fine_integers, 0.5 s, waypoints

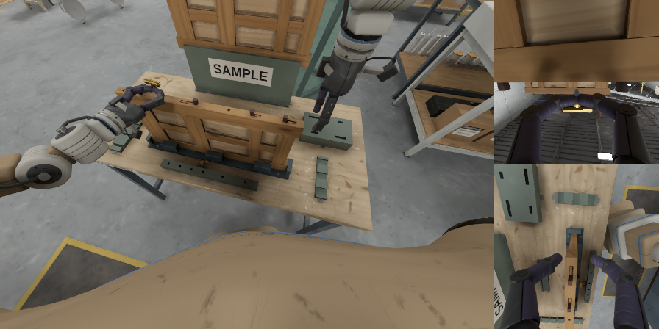R 378 -217 312, 0 0 -100, -93 36 0, 45, tips 0 -31 146, 0 30 146. L 561 198 296, 86 -50 -10, 50 87 1, 0, tips 0 8 130, 0 -7 130. Base. Camera 107 -7 610, 47 -7 -88, -13 -99 0
37760,-21736,31179,-17680,25896,17,4469,0,-3095,14560,0,3034,14623,56120,19831,29565,4396,16274,-3899,0,0,827,13008,0,-683,13036,0,0,0

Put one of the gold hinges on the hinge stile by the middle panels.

37760,-21820,31121,-17684,25913,29,4494,0,-3147,14558,0,3103,14615,55999,19835,29204,3991,15322,-3900,0,0,-568,12090,0,1698,10895,-14,-1,3
